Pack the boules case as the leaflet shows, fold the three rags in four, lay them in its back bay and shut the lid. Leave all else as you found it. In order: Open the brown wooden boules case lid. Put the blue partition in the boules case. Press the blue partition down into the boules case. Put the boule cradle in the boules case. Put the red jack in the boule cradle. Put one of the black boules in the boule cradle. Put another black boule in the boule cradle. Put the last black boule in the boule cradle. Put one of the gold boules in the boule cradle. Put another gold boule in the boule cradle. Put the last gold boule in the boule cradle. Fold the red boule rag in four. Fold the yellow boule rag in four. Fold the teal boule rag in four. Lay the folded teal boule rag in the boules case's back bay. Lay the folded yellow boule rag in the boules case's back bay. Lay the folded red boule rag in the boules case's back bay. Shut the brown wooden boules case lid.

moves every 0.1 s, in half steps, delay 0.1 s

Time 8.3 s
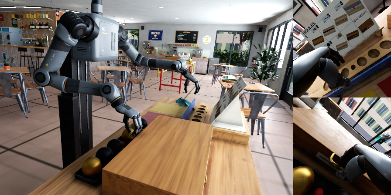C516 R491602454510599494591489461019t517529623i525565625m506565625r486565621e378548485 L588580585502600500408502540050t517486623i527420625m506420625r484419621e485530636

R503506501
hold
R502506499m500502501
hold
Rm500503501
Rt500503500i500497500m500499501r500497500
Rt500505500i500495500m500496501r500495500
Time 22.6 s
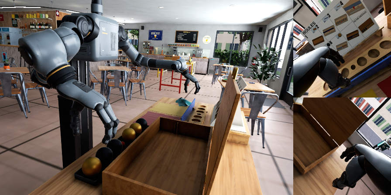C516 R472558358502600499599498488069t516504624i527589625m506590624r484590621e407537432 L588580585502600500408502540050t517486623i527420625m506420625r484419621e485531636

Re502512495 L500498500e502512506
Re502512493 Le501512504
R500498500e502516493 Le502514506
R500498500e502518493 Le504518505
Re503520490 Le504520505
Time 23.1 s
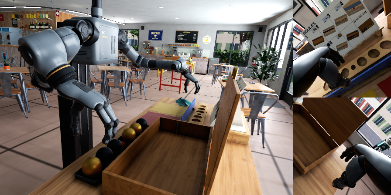C516 R472558358502600499599498488069t516504624i527589625m506590624r484590621e407541430 L588580585502600500408502540050t517486623i527420625m506420625r484419621e486535637

Re503522490 Le505520507
Re502522489 Le505522507
Re502524489 Le505526507
Re504526488 Le506526506
Re504526488 L500498500e506526506
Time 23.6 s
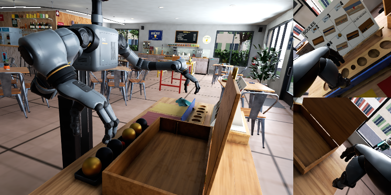C516 R472558358502600499599498488069t516504624i527589625m506590624r484590621e408548428 L588580585502600500408502540050t517487623i527420625m506420625r484419621e487541639

Re506526487 Le508526505
Re505524485 Le508526505
Re505524485 Le508528505
Re505524485 Le508528504
Re506524487 Le508528504
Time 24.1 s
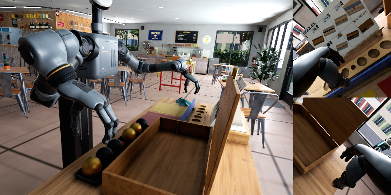C516 R472558358502600499599498488069t516504624i527589625m506590624r484590621e409555424 L588579585502600500408502540050t517487623i527420625m506420625r484419621e489548640

Re506522487 Le510526503
Re506520487 Le510526503
Re506520487 Le510526503
Re508520487 Le510526503
Re508520487 Le510526503
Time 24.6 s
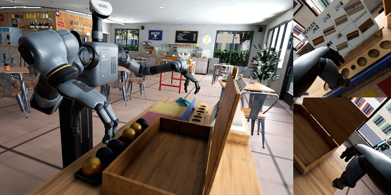C516 R472558358502600499599498488069t516504624i527589625m506590624r484590621e411560421 L588579585502600500408502540050t517487623i527420625m506420625r484419621e492555641

Re506520487 Le509526501
Re506518487 Le511526500
Re508518487 Le511526500
Re508518487 Le511526500
R500500500e508518487 L500500500e511526500
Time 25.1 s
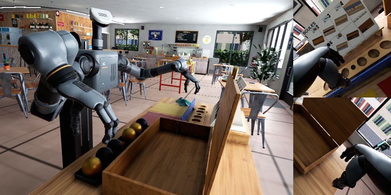C516 R472558358502600499599498488069t516504624i527589625m506590624r484590621e412566417 L588579585502600500408502540050t517487623i527420625m506420625r484419621e494562641

Re507516489 Le510526498
Re505512492 L500500500e510522498
Re504510492 Le508516499
Re504508494 Le506514500
R500502500e505506496 Le504512499
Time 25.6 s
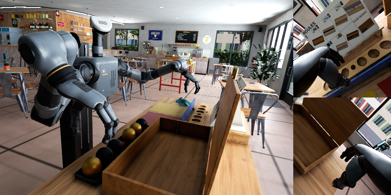C516 R472558358502600499599498488069t516504624i527589625m506590624r484590621e414569415 L588579585502600500408502540050t517487623i527420625m506420625r484419621e497568641

Re503504497 L500502500e504510499
Le502508499
hold
hold
hold
hold
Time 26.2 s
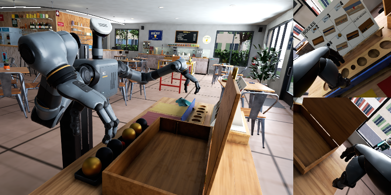C516 R472558358502600499599498488069t516504624i527589625m506590624r484590621e414570415 L588580585502600500408502540050t517487623i527420625m506420625r484419621e497569641

L500512500t500499500i500501500m500501500r500501500
L502524499t500497500i500503500m500503500r500503500
L503540503t500493500m500502500
L502552506t500498500m500502500
L501562504500502500500t500496500i500503500m500502500r500503500
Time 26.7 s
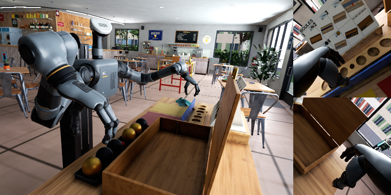C516 R472558358502600499599498488069t516504624i527589625m506590624r484590621e414570415 L589587586502600500408501540043t517482623i526423625m506422625r485422621e495572641

L500564500t501488498i499508499m500505499r500505500
L500562500t500497500i500504500m500504500
L500560500t500492499i500505499m500503500r500504500
L497554499t499503501i500500501
L497548499t500498500i500502500r500502500
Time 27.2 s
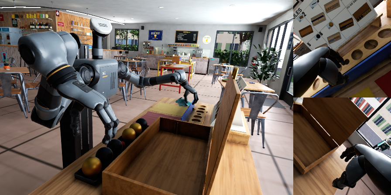C516 R472558358502600499599498488069t516504624i527589625m506590624r484590621e414570415 L589603586501600500409501541030t517474623i526429624m506427624r485428621e491578641

L498540501t501492498i500506499m500503499
L499534498t500501500i500501500m500500501r500501500
L500524500t500498500i500502500m500501500
L500518500t499506502i500497501m500501501
L500510500m500502500
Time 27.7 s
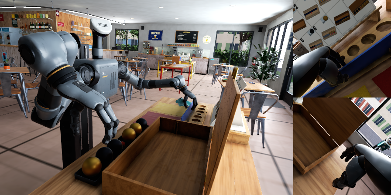C516 R472558358502600499599498488069t516504624i527589625m506590624r484590621e414570415 L589611586502600500409502540027t517473623i525432625m506429625r485429621e490581640

L500504500m500501500
Lt500501500
hold
Lt500495500i500504500m500503500r500503500
Lt500494500i499506500m500505500r500505500
Lt500494500i499506500m500505500r500505500
Lt500494500i499506500m500505500r500505500
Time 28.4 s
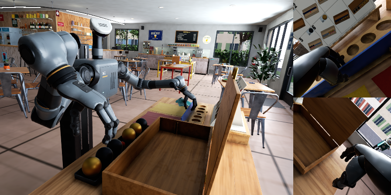C516 R472558358502600499599498488069t516504624i527589625m506590624r484590621e414570415 L589612586502600500409502540022t517472624i525434625m506434625r486433621e490581640

Lt500495500i499506500m500505500r500505500
Lt500495500i499507500m500505500r500505500
Lt500494500i499507500m500505500r500505500
Lt500494500i499507500m500505500r500505500
Lt500494500i499506499m500505500r500505500
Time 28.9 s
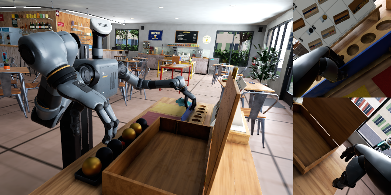C516 R472558358502600499599498488069t516504624i527589625m506590624r484590621e414570415 L589612586502600500409502540005t517464624i524444626m506441625r486441621e490581640

Lt500499499i500502499m500505500r500505500
Lm500506500r500505500
Lt502482494i499512496m500503498r501508500
Lt504468487i498519493m500505496r500504498
Lt506459479i498523489m500508494r501506497
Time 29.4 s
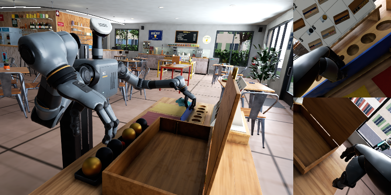C516 R472558358502600499599498488069t516504624i527589625m506590624r484590621e414570415 L589612585502600500409502541001t516464624i524447625m506446625r487447622e490581640

Lr501508496
Li498524488m500509495r501507497
L500494500t507462480
L500486500
L500474500
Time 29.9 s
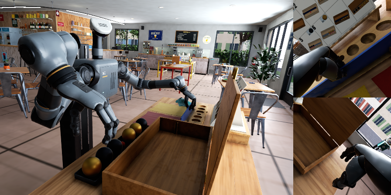C516 R472558358502600499599498488069t516504624i527589625m506590624r484590621e414570415 L589611585501600500409501541000t516462624i524447625m506446624r487446622e490581640

L500464500
L498454501
L496448501
L498440501
L503434501
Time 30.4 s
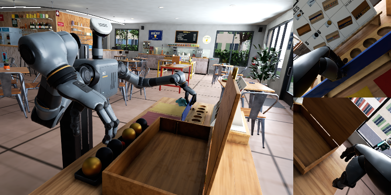C516 R472558358502600499599498488069t516504624i527589625m506590624r484590621e414570415 L588601586502600500409502540000t516462624i524446625m506446624r487447621e492577641

L502434499
L501438497
L501444497
L499454498
L499468498
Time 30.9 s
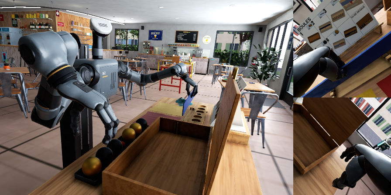C516 R472558358502600499599498488069t516504624i527589625m506590624r484590621e414570415 L589585585502600500409502540000t516462624i524446625m506446624r487447621e496571641

L500478500
L501490502
hold
L500498500
Lm500508496r501507497
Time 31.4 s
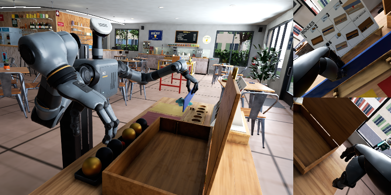C516 R472558358502600499599498488069t516504624i527589625m506590624r484590621e414570415 L589581585502600500409501540000t516462624i524446625m506446624r487447621e497570640

L499498498
L494498489
L489500476
L484500461
L477498447
L471498432
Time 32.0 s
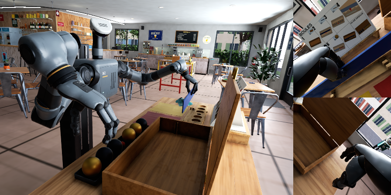C516 R472558358502600499599498488069t516504624i527589625m506590624r484590621e414570415 L586581578502600500409502540000t516462624i524446625m506446624r487447621e498571639

L469500420
L469498413
L467496414
L465496415
L465496415
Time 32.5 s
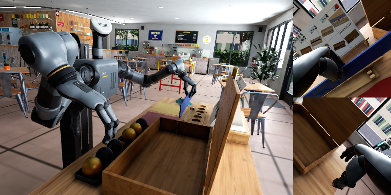C516 R472558358502600499599498488069t516504624i527589625m506590624r484590621e414570415 L577581555502600500409501540000t516462624i524446625m506446624r487447621e505573631

L467498414
L468500416
L468502416t508462480m500507497r501508496
L468500416
L466498417
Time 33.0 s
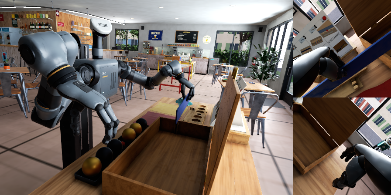C516 R472558358502600499599498488069t516504624i527589625m506590624r484590621e414570415 L568581533502600500409501540000t517462624i524446626m506446624r487447621e512575617

L464498413
L466498412e528494437
L466496412e526490435
L468496416
L467496420498500501500
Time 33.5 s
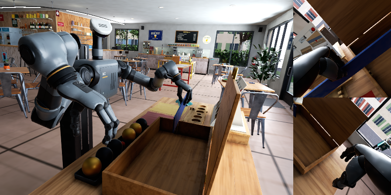C516 R472558358502600499599498488069t516504624i527589625m506590624r484590621e414570414 L559581509502600500408501540000t517462624i524446626m506446624r487448621e519573600

L464500419
L465500415
L464498413
L465496415
L464500417
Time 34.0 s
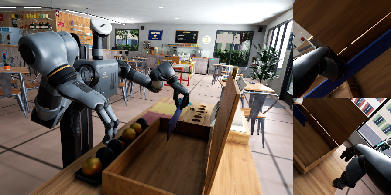C516 R472558358502600499599498488069t516504624i527589625m506590624r484590621e414570414 L550581487501600500408501540000t517462624i524446626m506446624r487448621e520571580

L464504417
L464504417e491480429
L462500418e490472431
L456502420e495454440
L454504421e499436445
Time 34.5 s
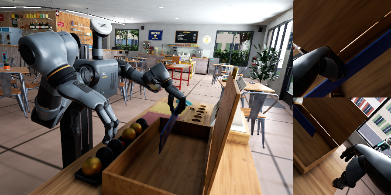C516 R472558358502600499599498488069t516504624i527589625m506590624r484590621e414570414 L539582464501600500408501540000t517462624i524446626m506446624r487448621e518564562

L460504425e495432446
L462504424e482448438
L463504428e471472436
L466504436e467482439
L472504446e469486450
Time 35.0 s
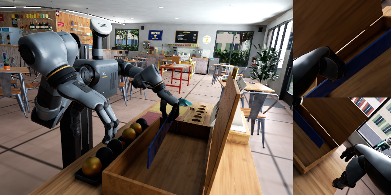C516 R472558358502600499599498488069t516504624i527589625m506590624r484590621e414570414 L529584444501600500408501540000t517462624i524446626m506446624r487448621e513552546

L479504459e476484462
L485504471e483480472
L491500480500498500500e487478481
L494498489e492488490
Le499494496
